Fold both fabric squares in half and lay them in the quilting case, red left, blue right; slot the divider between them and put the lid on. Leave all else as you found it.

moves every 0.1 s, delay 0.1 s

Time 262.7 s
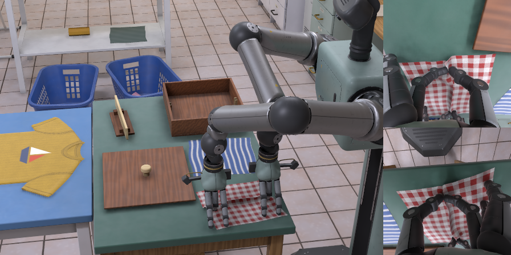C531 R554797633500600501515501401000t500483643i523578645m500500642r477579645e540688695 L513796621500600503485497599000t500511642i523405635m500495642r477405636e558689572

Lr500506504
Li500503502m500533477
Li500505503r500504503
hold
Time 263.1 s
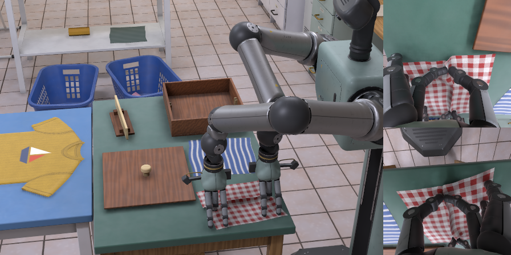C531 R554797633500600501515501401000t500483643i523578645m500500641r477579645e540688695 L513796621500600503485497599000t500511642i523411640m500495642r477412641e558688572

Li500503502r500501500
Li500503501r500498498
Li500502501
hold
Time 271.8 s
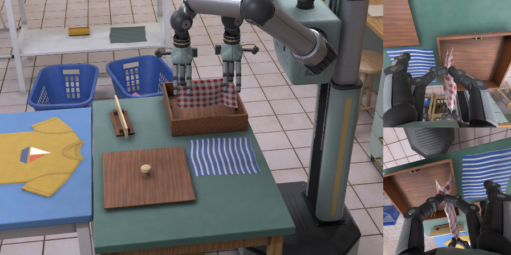C531 R532748744500600501500501400000t500484643i523578645m500500642r477578645e532660817 L489747738500600503500497600000t500511643i523422645m500495642r477416643e549663692

R503509498 L503509499
R505520496499501500500 L504520497500501500500
R505530494498501500500 L505530495498501500500
R504535495495501499500 L505535496495501499500
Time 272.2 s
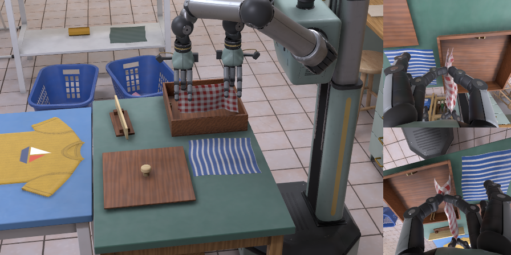C531 R533754742500600500500500400000t500484643i523578645m500500642r477578645e531662816 L490753737500600502501498600000t500511643i523422645m500495642r477416643e548665690

R502535500491501499500 L503536502491501499500
R500533507488501499500e473523525 L501533508488501499500
R499528515487500498500e475521532 L500528516488500499500
R499522520489500498500 L499523520490500499500
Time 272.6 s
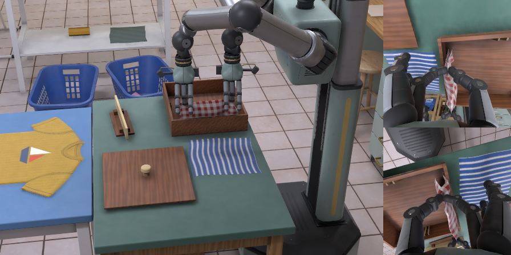C531 R533770743502599487498487401000t500484643i523578645m500500642r477578645e521672820 L491769738502599488502512599000t500511643i523422645m500495642r477416643e540670696

R498520522491500499500 L499521523491500499500
R497519523492500499500 L498520523492500499500
R497518523494500499500 L498519523494500499500
R498517522496500499500 L498517522496500500500
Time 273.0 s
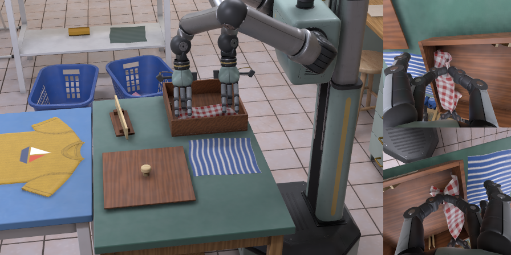C531 R532779752504596474498474403000t500484643i523578645m500500642r477578645e513680835 L490779747504597475502524597000t500511643i523422645m500495642r477416643e531675714

R498516520498500500500 L498516520
R498516519 L499515519
R498515518e498506514 L499514518
R498515518501500500500e498506513 L498514518
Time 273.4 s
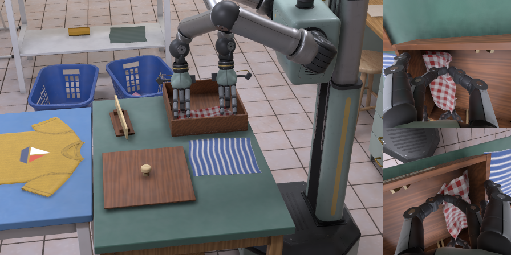C531 R531787761504596471498471404000t500484643i523578645m500500642r477578645e509686845 L488786756504596473502527596000t500511643i523422645m500495642r477416643e527681725

R498513516 L499513517501500500500
R499510513501500500500 L499511514
R500506507 L500506507501500501500
R501502502
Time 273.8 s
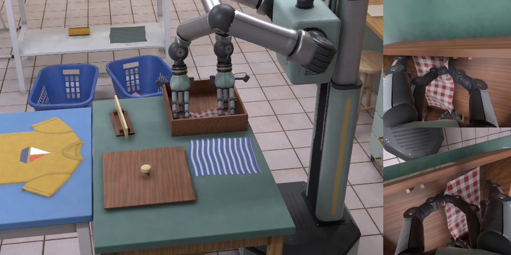C531 R530792768505596472498472404000t500484643i523578645m500500642r477578645e509689850 L487792763505596473502526596000t500511643i523422645m500495642r477416643e525686731

hold
L501499500
hold
L501499500
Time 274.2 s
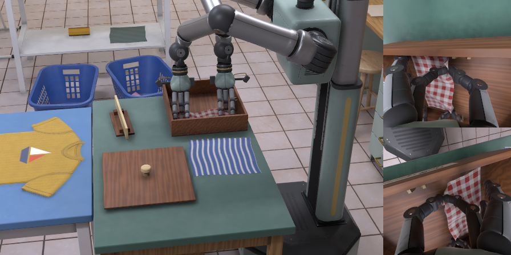C531 R530793768504596473498473404000t500484643i523578645m500500642r477578645e509690851 L487792763504597474502526597000t500511643i523422645m500495642r477416643e525686731

L501499499
R501499499 L501499498
hold
R501499499
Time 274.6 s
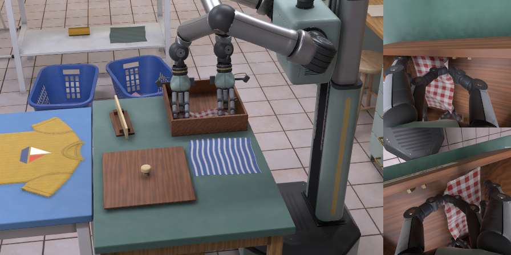C531 R530793768504596473498473404000t500484643i523578645m500500642r477578645e509689851 L487792763504597474502526597000t500511643i523422645m500495642r477416643e525686731

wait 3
R501499500t500525487i500502499m500470478r500501499 L501498500t500476486i500499499m500531479r500495497
R501498501t500514494i500511495m500487491r500510494 Lt500489494i500490494m500516491r500489492
Rt500499500i500519489m500512502r500514492 L501498500t500506501i500481488m500493502r500484488
R501498501t500492502i500521485m500523505r500519489 L501498499t500514502i500482489m500483504r500488491
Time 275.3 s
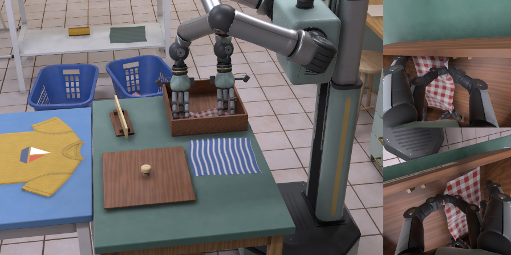C531 R530792768504596473498473404000t500484643i523581644m500500642r477580644e509689851 L487791763504597474502526597000t500511643i523420644m500495642r477413641e525686731

R501498501t500490502m500525505r500516489 L501498499t500515503i500487491m500480505r500491493
R500498501m500516503 L501498500t500511502i500492494m500486503
R500498501t500496501i500503498m500505501r500506495 L501498500t500505501i500494495m500495501
R501497501 L501496500t500501500r500496497
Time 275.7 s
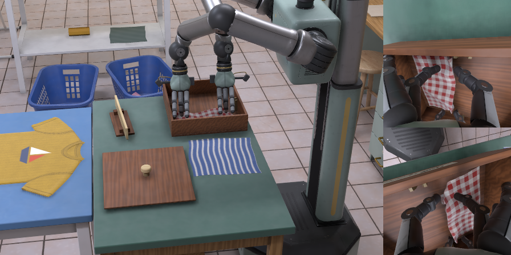C531 R530792768504596472498473404029t500477644i523601630m500523646r477600632e509689851 L487791763504596474502526597029t500524645i523401632m500477647r477404635e525685730

R502490500i500501500 L501487499
R501482500501500501500 L501477499502499500500r500496497
R501476500504498501500 L502469499506497501500r500496496
R502472498506496502500 L501465498510494502500
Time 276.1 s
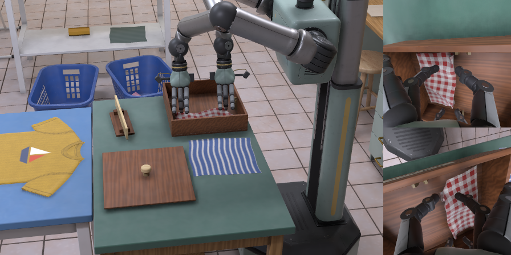C531 R530788768504596473498473404030t500475645i523603629m500523647r477603629e510686852 L487786763504597475502525597030t500525645i523397629m500476647r477400632e526682729

R502472497510495503500e513471480 L501465497513492503500r500497497
R501473498512494503500e516469473 L501467497514491503500r500497498e513486462
R502474498513493503500 L501474498511493502500e511490470
R502478499511494502500 L501483499507496501500r500497497
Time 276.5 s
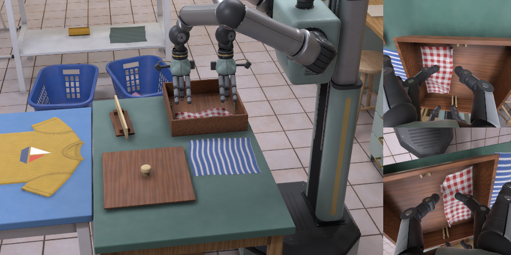C531 R530776768502599486506486401030t500475645i523603629m500523647r477603629e516674845 L487771762502600493490507599030t500525645i523397629m500476647r477400632e532675713

R501483500509496502500 L500491500504498501500
R501488500506497501500
R501494500503498501500 L501499501
hold
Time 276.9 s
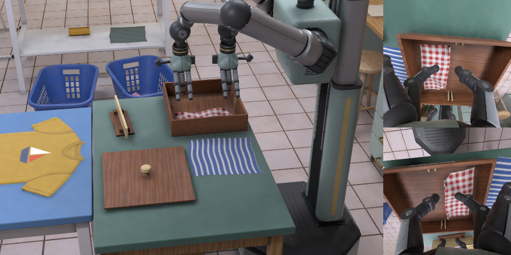C531 R530768768500600499513499401030t500475645i523603629m500523647r477603629e521666836 L487766762500600500486500599030t500525645i523397629m500476647r477398629e534673707

R501500501500500500500
hold
hold
R501499500
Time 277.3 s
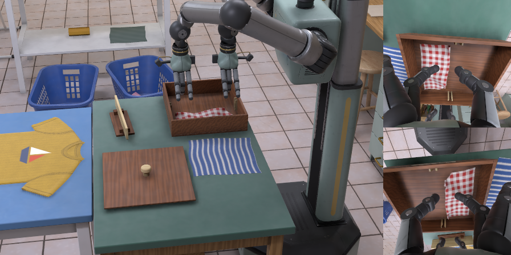C531 R530768768500600500514500401030t500475645i523603629m500523647r477603629e521666836 L487766762500600500486500599030t500525645i523397629m500476647r477397629e534673707

B500503500
B499511500
B498523500
B497535500
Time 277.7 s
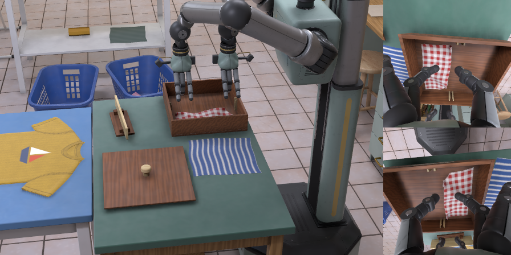C531 R530768766500600500514500401030t500475645i523603629m500523647r477603629e522666834 L488766760500600500486500599030t500525645i523397629m500476647r477397629e534673705

B496545500
B496553500
B495559500
B495563499
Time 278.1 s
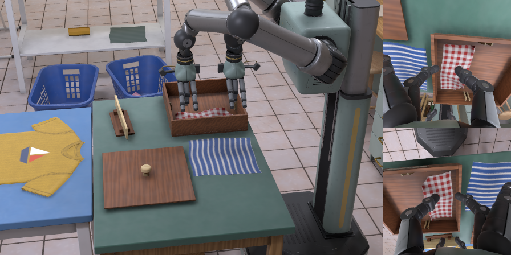C531 R535768744500600500514500401030t500475645i523603629m500523647r477603629e525666815 L492766739500600500486500599030t500525645i523397629m500476647r477397629e538673687

B495563500
B494563500
B495558500
B496553500
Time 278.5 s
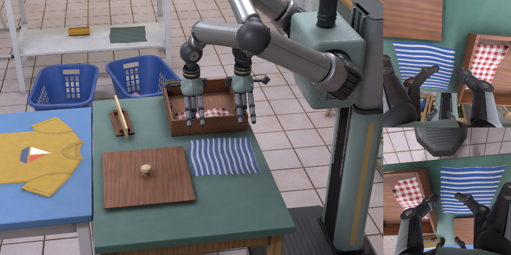C531 R541768717500600501514501401030t500475645i523603629m500523647r477603629e531666789 L498766711500600500486500599030t500525645i523397629m500476647r477397629e544673660

B496545500
B497535500
B498524500
B499513500
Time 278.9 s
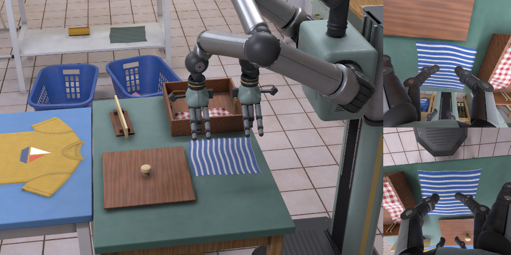C531 R545768699500600501514501401030t500475645i523603629m500523647r477603629e536666769 L502766693500600500487500599030t500525645i523397629m500476647r477397629e548673640

hold
hold
hold
hold
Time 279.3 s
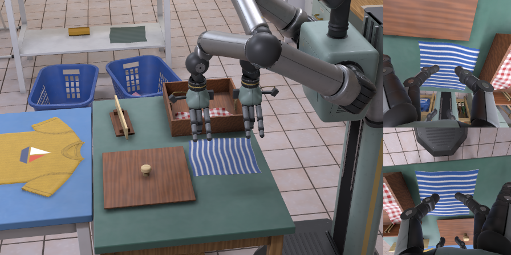C531 R545768698500600500514500401030t500475645i523603629m500523647r477603629e536666766 L502766692500600500487500599030t500525645i523397629m500476647r477397629e549673637

hold
hold
hold
hold
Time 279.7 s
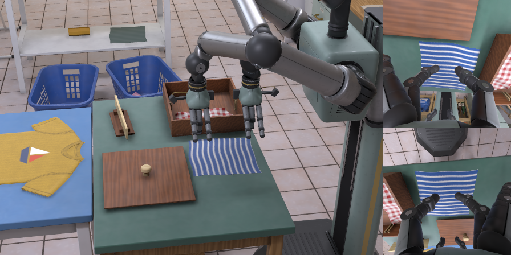C531 R545768697500600500514500401030t500475645i523603629m500523647r477603629e536666765 L502766692500600500486500599030t500525645i523397629m500476647r477397629e549673637

R501502501 L501502501
R501513501500501500500 L501513502500501500500
R501525501500502500500 L501526503501502500500
R500538501500503500500 L500538505501503500500
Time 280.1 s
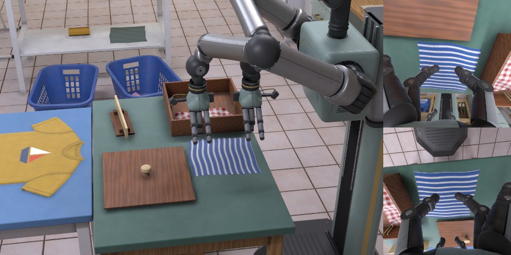C531 R545772698500600500513500401030t500475645i523603629m500523647r477603629e535667765 L502770692500600500488500599030t500525645i523397629m500476647r477397629e548675637

R500545501500503500500 L500545505501503501500
R501543501500503500500 L501544505501503501500
R502538501 L502539504
R502530501500501501500 L502529503
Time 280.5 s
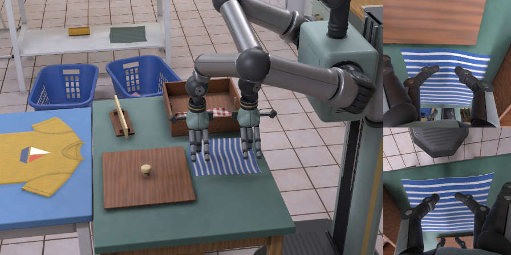C531 R545790698500600501509501400030t500475645i523603629m500523647r477603629e529679759 L502789694500600502492498600030t500525645i523397629m500476647r477397629e542685638

R501522501 L502522502
R501512500 L501513500
R501508501 L501509500500501500500
R500506501t500501500 L500507500t500497500i500501501m500504500r500501501
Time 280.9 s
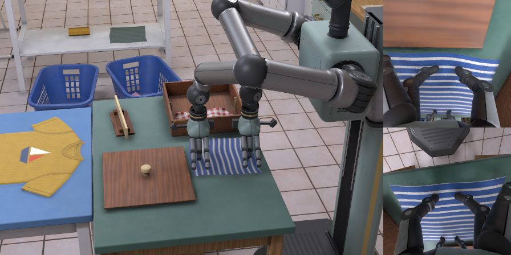C531 R545797698499600501508501400031t500474645i523603629m500523646r477603629e527685756 L502795695499600502492498600031t500525645i523397629m500476646r477397629e540690639

R500504501m500499500 L501505500t500493498i500505504m500510498r500505504
Rt500505499i500499501m500494499r500498501 Lt500488497i500506505m500518495r500506505
Rt500509498i500495504m500488497r500495504 Lt500487496i500506505m500519494r500506505
Rt500511497i500492507m500485495r500494505 Lt500490498i500506505m500509497r500506505
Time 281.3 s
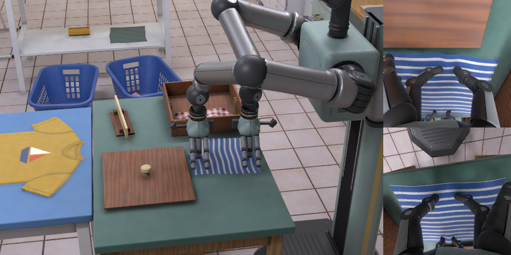C531 R545797698499600501508501400028t500475644i523602630m500521645r477601630e527685756 L502796696499600502493498600015t500520643i523402633m500488643r477402633e540691639

R501503500m500489497r500494505 Lt500507503i500495496m500486505r500495496
Rt500497501i500504496m500510503r500504497 Lt500512504r500493494
Rt500494503i500506495 Lt500513504
Rt500493503i500506494 Lt500513504m500491503
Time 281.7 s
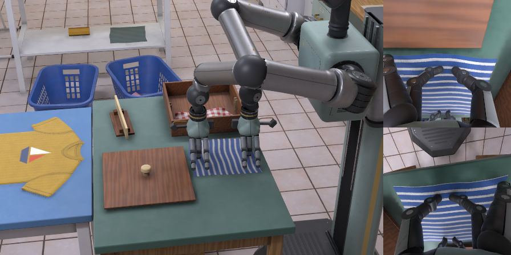C531 R545797698499600502508502400017t500479643i523598633m500514644r477599632e527685756 L502796695499600502493498600016t500518643i523399631m500484644r477399631e540691639

Rt500494503m500508502 Lt500513503m500490502
Rt500494502m500507502 L501504500t500513503m500490503
Rt500494502i500504496m500507502 Lt500514503m500489503
R501503501500501499500i500504496m500507502 L501503501m500489503
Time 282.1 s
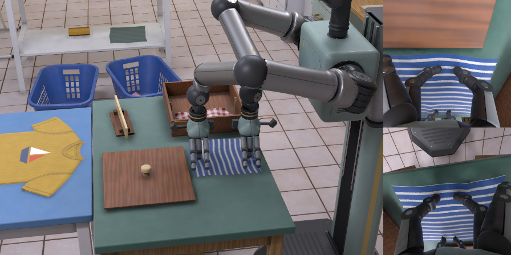C531 R545797698499600502508502400025t500477644i523599633m500520645r477602629e527685756 L502796695500600502493498600022t500522644i523398630m500482645r477397629e540691638

Rt500493502 Lt500513503m500488503
R501502501t500493503m500508503 L501502500t500512503m500488503
R501502501500500500500m500509503 Lm500488503
Lt500509502m500488503
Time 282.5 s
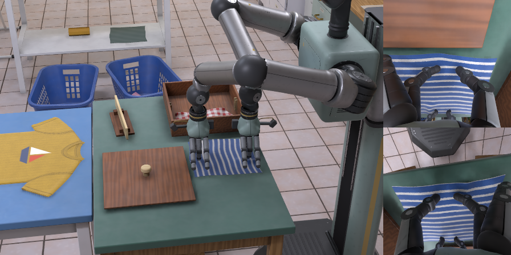C531 R545797698500600502507502400026t500477645i523599633m500521646r477602629e527685756 L502795695500600502493498600031t500527645i523398630m500479646r477397629e540691639

R501503502t500493502i500504496m500509502
Rm500509502 Lt500507501
Rt500492501 Lt500506501
Ri500504496m500509502 Lm500489503
Rm500510502 Lt500505501
Rt500503500m500500501 Lt500497500m500500501
Rt500504500m500497501 Lt500493499m500504500
Rt500505500
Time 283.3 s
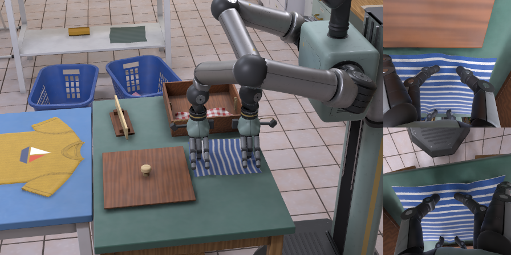C531 R545797698499600502507502400027t500476645i523598633m500521646r477602629e527685756 L502795695500600502493498600032t500527646i523398630m500477646r477397629e540690639

Rt500505500m500496500 Lt500493499m500504500
Rt500505500m500501500 L500502501t500494500m500499501
Rt500505500 L500502501t500495500
R501502502t500511496i500503497m500483494r500499501 L501502501501500500500t500495500
